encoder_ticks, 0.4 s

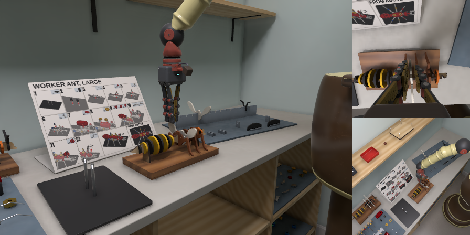R joints -55 32 39 69 0 40 35, 400 531 136, 0 0 -100, 35 -94 0, 14. Torso joints 352. Base. Camera -431 849 338, 90 -36 -23, -37 -93 0
1420,2409,2492,2837,2043,2498,2446,14,352,0,0,2048

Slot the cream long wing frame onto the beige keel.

1484,2384,2480,2846,2045,2525,2401,20,352,0,0,2048
